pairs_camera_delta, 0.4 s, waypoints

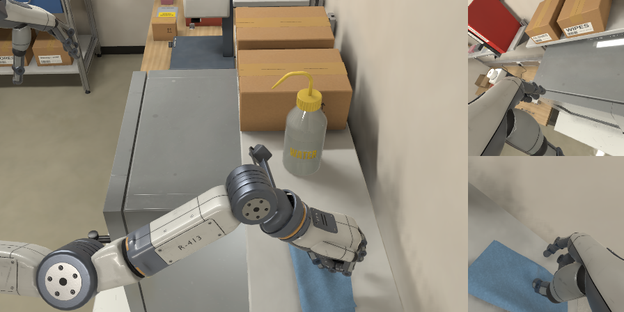R 151 165 774, 14 72 68, 99 -14 -5, 15, tips 19 33 125, 21 90 126, 6 36 72, -9 33 67, -20 33 63. L -343 -167 916, 0 73 68, -69 50 -53, 96, tips 15 12 123, 21 -106 124, 4 -106 125, -13 -107 122, -28 -104 102. Camera 2124, 0 -73 -68

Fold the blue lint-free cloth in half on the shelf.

R: position x=-57 y=-41 z=-42 rotation rx=+0.4 ry=+2.4 rz=-2.5 grip=+1 thumb thumb_x=+0 thumb_y=-1 thumb_z=+0 index index_x=+0 index_y=+0 index_z=+0 middle middle_x=+0 middle_y=-1 middle_z=+0 ring ring_x=+0 ring_y=+0 ring_z=+0 little little_x=+1 little_y=+0 little_z=+0 | L: position x=+0 y=+0 z=+0
